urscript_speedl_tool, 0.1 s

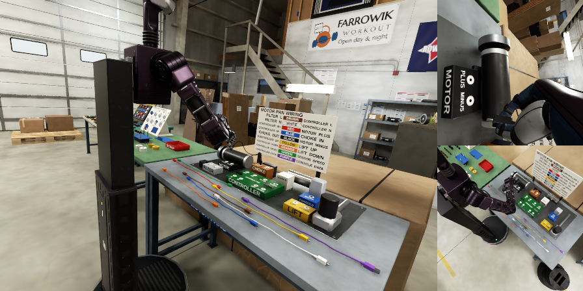R 104 301 1212, 49 86 -10, 20 0 98, 2, tips 15 28 105, 20 48 107, 5 38 53, -8 36 47, -19 35 43. Base. Camera 463, 2 24 97, 100 -8 0

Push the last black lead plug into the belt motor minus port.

speedl(in_tool([0.035, 0.137, 0.048, 0.11, -0.70, 0.19]), a=5)
rq_move(255)
set_thumb([0.000, 0.000, 0.000])
set_index([0.006, -0.023, -0.018])
set_middle([0.000, 0.000, 0.000])
set_ring([0.000, 0.000, 0.000])
set_little([0.000, 0.000, 0.000])
set_base([0.000, 0.000, 0.00])
